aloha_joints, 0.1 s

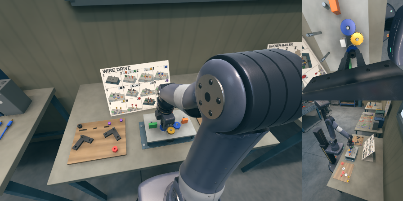R joints -2 15 112 0 53 84, 373 14 116, 0 0 -100, -99 -13 0, 22. Torso joints 500. Base. Head -10 46. Camera 20 140 677, 69 -12 -72, -17 -99 0
[-0.040, 0.254, 1.960, 0.007, 0.928, 1.473, 0.20, 0.500, 0.000, 0.000, 0.000, -0.170, 0.802]

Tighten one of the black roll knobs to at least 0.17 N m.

[-0.044, 0.256, 1.955, -0.003, 0.933, 1.972, 0.00, 0.500, 0.000, 0.000, 0.000, -0.170, 0.802]
